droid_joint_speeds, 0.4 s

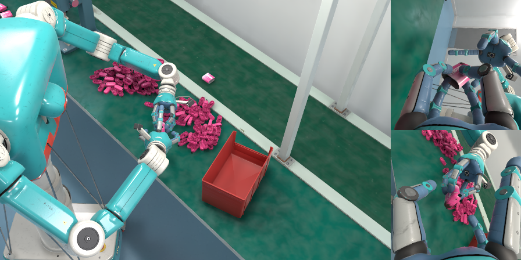R joints 46 29 -51 95 89 -44 49, 442 46 158, 3 88 -47, 100 -4 0, 76, tips 0 -50 123, 92 0 112, 0 40 121, -97 0 108. L joints 28 33 -30 85 -66 65 -35, 444 95 123, -5 -96 -26, 71 -22 67, 21, tips 0 16 121, 17 0 122, 0 -18 123, -18 0 122. Torso joints 450. Camera 539 -938 1376, 1 64 -77, 100 2 3

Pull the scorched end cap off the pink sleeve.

[0.00, 0.00, 0.00, 0.00, 0.00, 0.00, 0.00, 0.61, 0.000, 0.028, -0.017, 0.000, 0.000, 0.000, 0.000, -0.026, -0.013, 0.000, 0.000, 0.000, 0.00, 0.00, 0.00, 0.00, 0.00, 0.00, 0.00, 0.95, 0.000, 0.000, 0.000, 0.000, 0.000, 0.000, 0.000, 0.000, 0.000, 0.000, 0.000, 0.000, 0.000]
